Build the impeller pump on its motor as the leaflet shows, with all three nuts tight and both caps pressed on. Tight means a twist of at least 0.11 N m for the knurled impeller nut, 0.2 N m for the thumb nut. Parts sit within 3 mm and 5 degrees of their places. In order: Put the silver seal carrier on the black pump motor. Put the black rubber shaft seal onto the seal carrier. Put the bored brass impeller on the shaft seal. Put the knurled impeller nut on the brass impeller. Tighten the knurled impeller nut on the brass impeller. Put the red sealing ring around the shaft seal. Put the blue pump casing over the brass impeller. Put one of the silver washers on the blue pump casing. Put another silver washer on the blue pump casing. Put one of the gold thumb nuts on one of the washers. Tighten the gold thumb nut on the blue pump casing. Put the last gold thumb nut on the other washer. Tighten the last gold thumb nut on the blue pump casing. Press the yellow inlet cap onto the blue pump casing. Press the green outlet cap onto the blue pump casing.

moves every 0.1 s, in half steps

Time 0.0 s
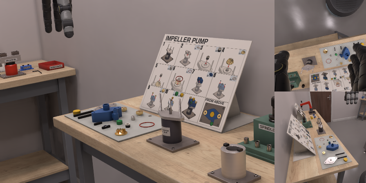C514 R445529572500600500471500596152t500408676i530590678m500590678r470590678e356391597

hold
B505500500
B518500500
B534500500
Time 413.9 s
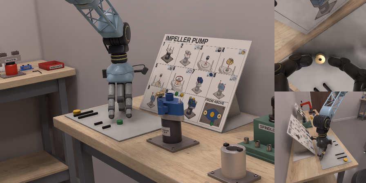C514 R479617659500600500493500400034t500470658i530624657m500528660r470625657e440488568

R498510500
hold
R500502500
hold
hold
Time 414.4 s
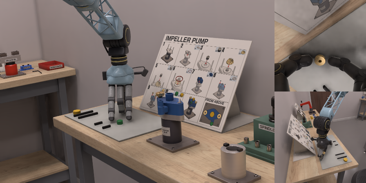C514 R479618659500600500493500400034t500470658i530624657m500528660r470625657e440489569

hold
Rt500503500m500497500
R500500500t500505500m500495500
hold
Rt500504500m500495500
Rm500495500
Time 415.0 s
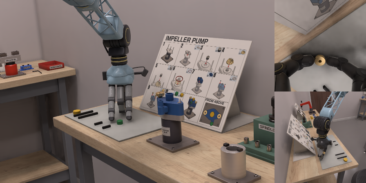C514 R479619659500600500493500400025t500475658i530624657m500523660r470625657e440489569

Rt500503500m500495500
Rt500499500m500501500
Rt500501498i500499501m500497498r500498502
Rt500503497i500494505m500492496r500494505
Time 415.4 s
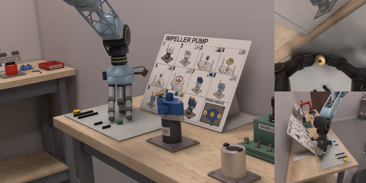C514 R479618659500600500493500400023t500475658i530624657m500521660r470624657e440489569

Rt500506497i500493506m500489495r500493506
Ri500492506r500492506
Rt500507498i500492506m500490496r500492506
Ri500492506r500492506
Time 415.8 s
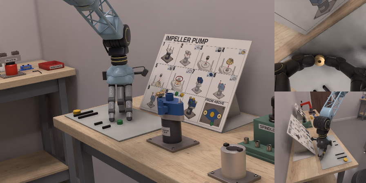C514 R479618659500600499493499400019t500476657i530618663m500519659r470617663e440489569

Ri500492506m500490496r500492506
Ri500492506m500489495r500492505
Ri500492505r500492505
Ri500492505r500492505
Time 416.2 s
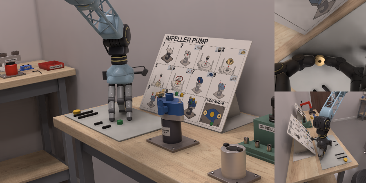C514 R479618659500600498493498400019t500477657i530614665m500519659r470613665e440488569

R500502504i500492505r500492505
R500498504
R500492502i500492505r500492505
R500488502i500492505r500492505
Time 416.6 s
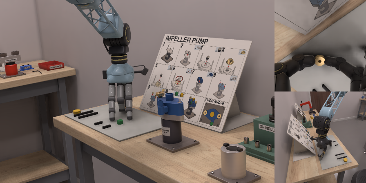C514 R479617659500600498493498400019t500477657i530609668m500519659r470609668e440487570

R500484500i500492505r500492505
R500482500i500492505r500492505
R500484500i500492504r500491504
R500490500
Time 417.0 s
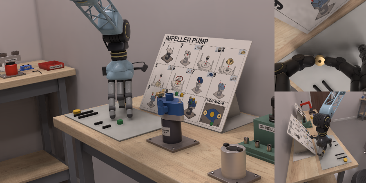C514 R479614659500600500493500400019t500477657i530600674m500519659r470599674e439485568

R500494500
Ri500497501r500499501
hold
hold
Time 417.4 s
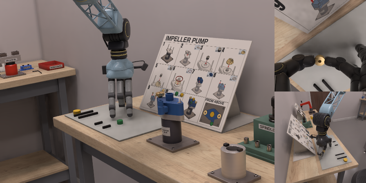C514 R479613659500600500493500400019t500477657i530595676m500519659r470595676e439485568

R503486492e491496489
R506470483
R509454473
R513446469
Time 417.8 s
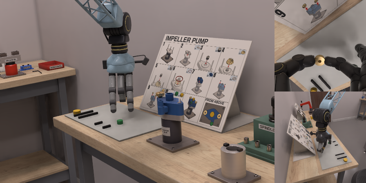C514 R481606655500600500493500400019t500477657i530594676m500519659r470595676e437482565

R516448462
R518452460
R521460452e473482469
R523468445
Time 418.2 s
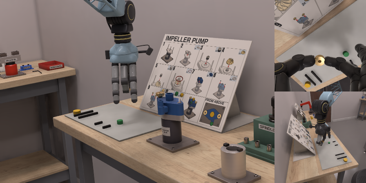C514 R485597646500600500493500400019t500477657i530594676m500519659r470595676e431475560

R524472441
R524474441
R522474440
R522476438
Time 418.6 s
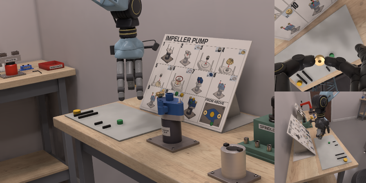C514 R490591633500600500493500400019t500477657i530594676m500519659r470595676e425472553

R522476438e471496471
R524476439
R524476439
R524476437
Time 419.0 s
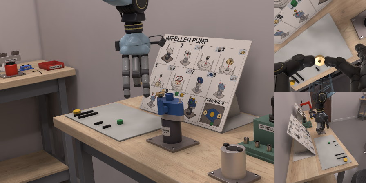C514 R495586620500600500493500400019t500477657i530594676m500519659r470595676e419471548

R522476440
R522476442
R523474444
R524474441
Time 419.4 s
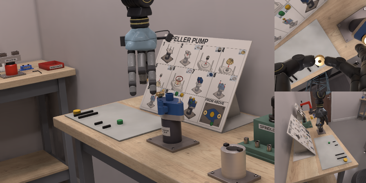C514 R500581608500600500493500400019t500477657i530593677m500519659r470595676e414469544

R524474441e480502484
R528474437
R538476432
R547478429
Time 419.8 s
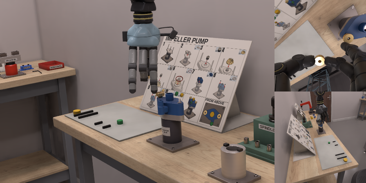C514 R501577598496600503487502401019t500477657i530557686m500519659r470595676e410470541

R557482424
R568488413
R506506503500500498500 B500500500
R506510522497498494500
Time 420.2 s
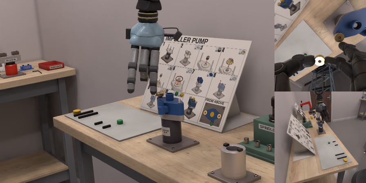C514 R501577596490599508479505402019t500477657i530575683m500519659r470595676e410472540

hold
hold
hold
R504492502498494496500t500504498m500492497r500499500
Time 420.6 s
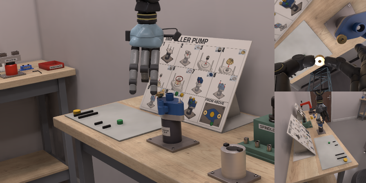C514 R502577595493600504485503401019t500477657i530594677m500519659r470595676e410470540

R506480497498494496500
R512476483495492492500
R523486464493488489500t500505498m500491496
R530494455493486489500r500501500
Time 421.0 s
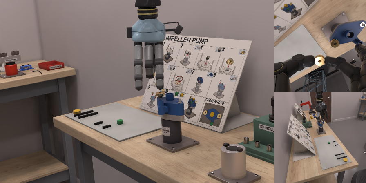C514 R505573590499600500492500400019t500477657i530594677m500519660r470594676e409468540

R530496455495488490500t500506497m500489495
R528496453497494492500
R525500451498498496500
R525502451e501520494
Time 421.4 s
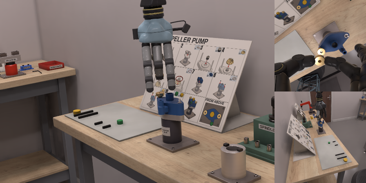C514 R511573580502600499497499400019t500477657i530594677m500519660r470595676e408469539

R528502453
R529504451
R528504453
R525504451
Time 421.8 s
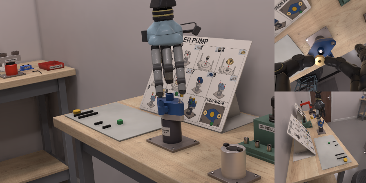C514 R517574570502600499497499400019t500477657i530594677m500519660r470595676e409473538

R523504451
R520510456
R517518466
R510522481
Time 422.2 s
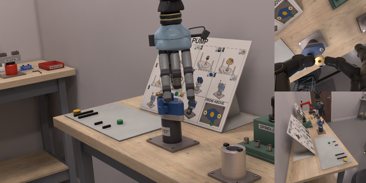C514 R521577562502600499496499400019t500477657i530594676m500519660r470595676e410477538

R503520494
R500512500
hold
hold
R500502500
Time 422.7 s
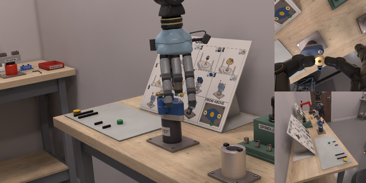C514 R522579562503600498496498400019t500477657i530594676m500519660r470595676e411479538

R500504498502502502500
R500508498502504502500
R502510498502504502500
R504510498502504504500
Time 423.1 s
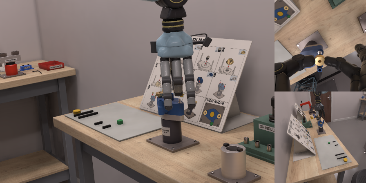C514 R522581561501600500494500400019t500477657i530594676m500519660r470595676e412480538

R504510498
R502510500
R500508500m500488494
R500506500
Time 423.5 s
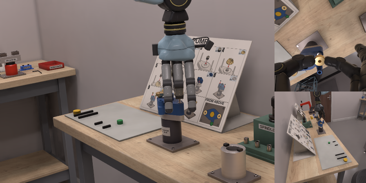C514 R522583561500600500493500400019t500477657i530594676m500519660r470595676e413482539

R500506500
hold
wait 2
R500500502
R500502502
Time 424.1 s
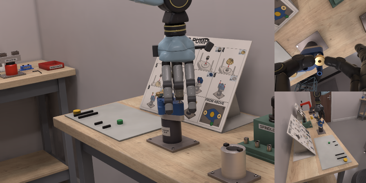C514 R522584561500600500493500400019t500477657i530594676m500519660r470595676e413483539

hold
R500504500
R500504500500502500500
R498504500
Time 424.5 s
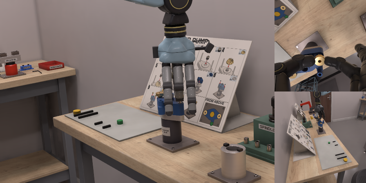C514 R522585561500600500493500400019t500477657i530594676m500519660r470595676e413483539

R498504500
hold
R500504500
R500504500
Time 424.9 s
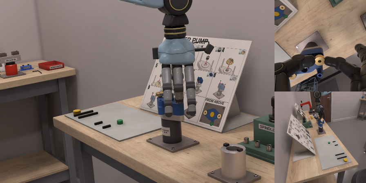C514 R522585561500600500492500400019t500477657i530594676m500519660r470595676e413483539

hold
R498502500
hold
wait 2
R498500500500518500500
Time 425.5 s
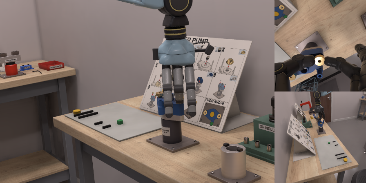C514 R522586561500600500491500400019t500476657i530594676m500518659r470595676e413484539

R498500500500538500500
R498502500500556500500
R498502500500568500500
R498502500500574500500
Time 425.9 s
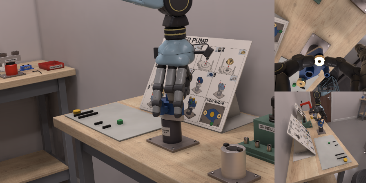C514 R522586561500600500450500413019t500476657i530594676m500518659r470595676e414481540

R498502500500574500500
R498502502500574500500e502492504
R500502502500572500500
R500502500500556500500
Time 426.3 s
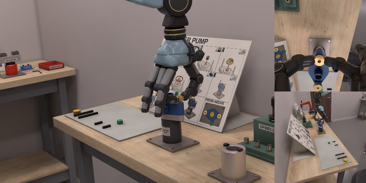C514 R522586561500600500413500450018t500476657i530594676m500518659r470595676e415479541

R500502500500538500500
R500502500500518500500
R500502500500506500500
hold
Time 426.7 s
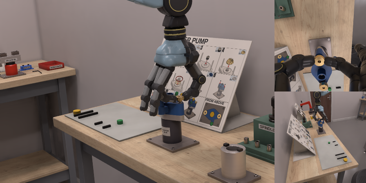C514 R522586561500600500408500462018t500476657i530594676m500518659r470595676e415478542

hold
Rt500505499m500492497
Rt500502500m500497499
Rt500499500m500500501
Rm500501500
Rt500499500
Rt500499500m500501500
Rt500497500m500503500
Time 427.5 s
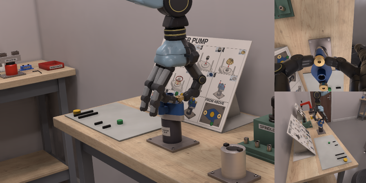C514 R522586561500600500408500462023t500474657i530594676m500520659r470595676e415478542

Rt500495500m500504500
Rt500495500
Rt500498500i500512494m500503500r500511494
Rt500501500i500517491m500503500r500519490
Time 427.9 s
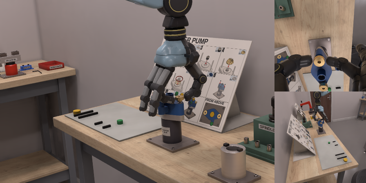C514 R522586561500600500408500461031t500470657i530600674m500524659r470600674e415478542

Rt500502501i500517490m500502501r500520488
R500498500500498500500i500516489r500515489
R500498500500490500500i500513490r500510492
R500498502500482500500i500510492r500511490
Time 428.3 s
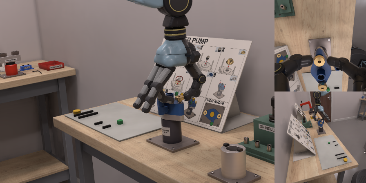C514 R522586561500600500410500457031t500472658i530619661m500526660r470618663e415478542

R500498502500472500500i500506495r500509492
R500496500500466500500i500504497r500505496
R498496500500464500500r500503497
R498496500500462500500r500504496
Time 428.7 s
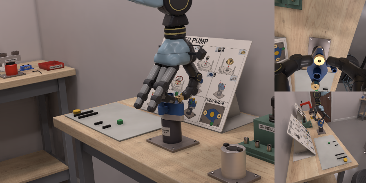C514 R522585561500600500423500436031t500472658i530625657m500526660r470622659e414479541

R498498500500462500500
R500498500500464500500
R500496500500464500500
R500496500500464500500
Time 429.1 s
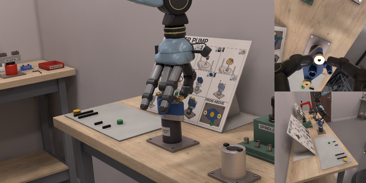C514 R522585561500600500443500418031t500472658i530625657m500526660r470625657e414480541

R500496500500464500500
R500496500500462500500
R500496498500462500500
R500496498500464500500
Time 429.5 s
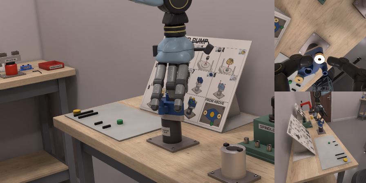C514 R522584561500600500468500405031t500472658i530625657m500526660r470625657e414481540

R500496500500464500500
R500496502502466500500
R500498502502472500500
R500498500500482500500
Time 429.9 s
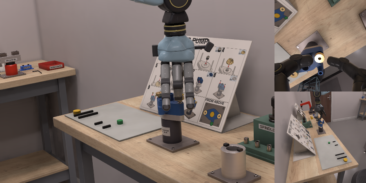C514 R522584561500600501491501400031t500472658i530625657m500526660r470625657e413482539

R500500500500492500500
R500500502500498500500
R500500500
hold
Rt500502500m500498500
Rt500505500m500495500
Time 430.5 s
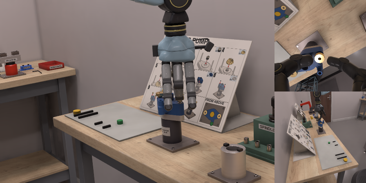C514 R522583561500600500493500400030t500472658i530625657m500525660r470625657e413482539

Rm500495500
Rt500504500m500495500
Rt500503500m500495500
Rt500503500m500495500
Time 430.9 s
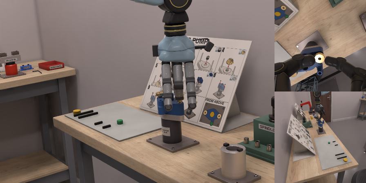C514 R522583561500600500493500400019t500477658i530625657m500519660r470625657e413482539

Rt500499499m500499499
Rt500501498i500497503m500496497r500497503
R500500500500504500500i500494505r500494505
R500500502500524500500t500503499i500494505m500495498r500493506
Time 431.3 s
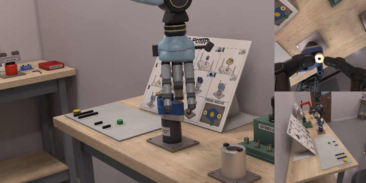C514 R522583561500600501490500401017t500477657i530621661m500518659r470621660e413482539

R500500502500548500500r500493505
R498500502500568500500i500495504r500495504
R500500502500578500500i500495504r500496503e502488504
R500500500500582500500
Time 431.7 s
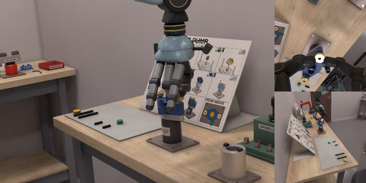C514 R522583561500600501443501418017t500477658i530615665m500518659r470615665e413480540

R500500500500584500500
R500502500500584500500
R500502502500584500500e515456527
R500502502500584500500e525426550
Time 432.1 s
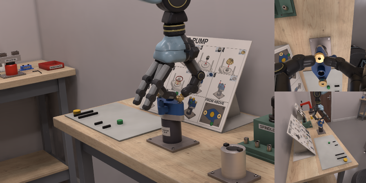C514 R522583561501600501406501467017t500477657i530614666m500518659r470614665e415474543

R502500500498584502500e525430552
R502500500498586502500t500503499i500499500m500495499r500498501
R502500500500576500500i500498501r500497502
R500502498500558500500i500497502m500494498r500497502
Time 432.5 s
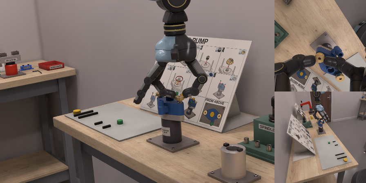C514 R522583562500600500403500524017t500477658i530612666m500518659r470612667e419463551

R500502498500536500500
Rt500504498i500497502m500493497r500497502
R500502498500502500500i500497502m500492497r500497502
Rt500505498i500496502r500496502
Ri500496502m500491496r500496502
